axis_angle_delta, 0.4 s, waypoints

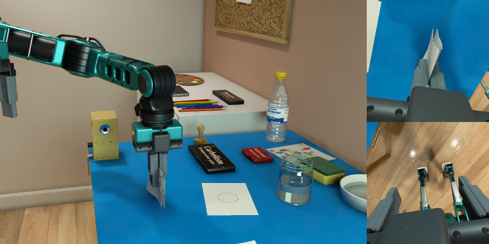R 409 24 227, 0 0 -100, 0 -100 0, 94. L 589 277 57, 0 1 -100, -70 -72 -1, 6. Camera 1008 -353 415, -47 83 -29, 87 50 2

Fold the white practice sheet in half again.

left position: 0.4 0.5 0.2; rotation: 0.71 -0.71 0.00 15.4; gripper: 0.5
